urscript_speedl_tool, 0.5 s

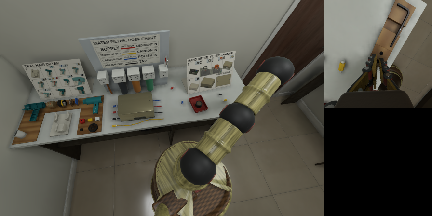R 613 961 583, 0 100 0, 60 0 -80, 5. Head -32 59. Camera 994, 0 86 51, 100 0 0

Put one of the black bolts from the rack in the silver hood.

speedl(in_tool([-0.023, -0.017, -0.093, 0.00, 0.00, -0.13]), a=5)
rq_move(255)
set_head([0.00, 0.00])
